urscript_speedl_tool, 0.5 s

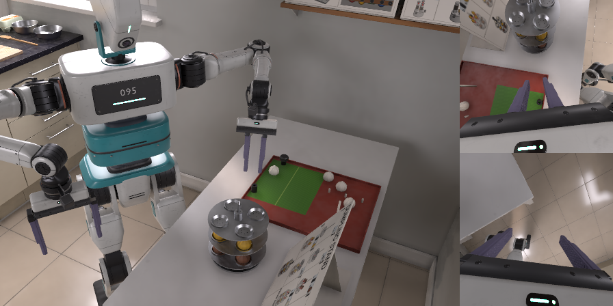R -403 819 787, 0 100 0, -89 0 -45, 128. L 90 820 1119, -7 90 -42, -99 0 15, 36. Base. Camera 1758, 1 56 83, 100 -2 0

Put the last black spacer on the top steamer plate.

speedl(in_tool([0.000, 0.000, 0.000, 0.00, 0.00, 0.00]), a=5) # right
rq_move(0) # right
speedl(in_tool([-0.173, -0.006, 0.070, -0.19, 0.01, 0.41]), a=5) # left
rq_move(184) # left
set_base([0.000, 0.000, 0.000])
